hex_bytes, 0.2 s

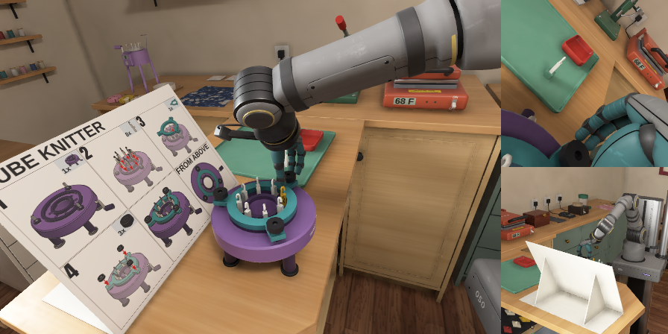R 41 304 459, 0 100 0, 51 0 86, 36, tips 13 15 105, 18 63 105, 3 64 105. Base. Camera 425, -6 52 85, 99 11 0

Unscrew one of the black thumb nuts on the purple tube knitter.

7FC7FB803800800800AC07FB8518008007C98018007BF801800800800
